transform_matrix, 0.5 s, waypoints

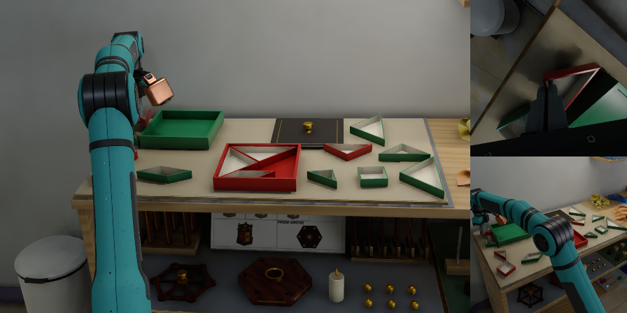R 846 471 853, 0 0 -100, 92 -40 0, 2. Camera -607 -612 1556, 80 42 -43, 43 -90 -6
matrix: 0.398 0.917 0.002 0.846 0.917 -0.398 -0.004 0.471 -0.003 0.004 -1.000 0.853; gripper: 0.002

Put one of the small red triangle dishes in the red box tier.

matrix: 0.410 0.912 0.003 0.830 0.912 -0.410 0.001 0.389 0.002 0.003 -1.000 0.896; gripper: 0.000
